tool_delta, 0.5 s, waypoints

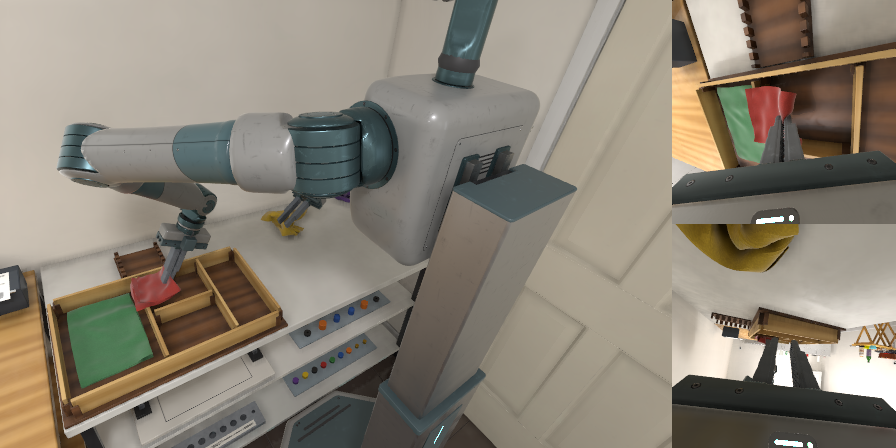R -94 745 1087, -53 41 -74, 81 0 -59, 22. L -392 774 784, -35 90 -27, 72 44 54, 3. Base. Camera 855, 7 56 83, 99 -12 0

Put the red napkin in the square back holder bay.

R500500500500500500500 L499524515506500500502 B500500500
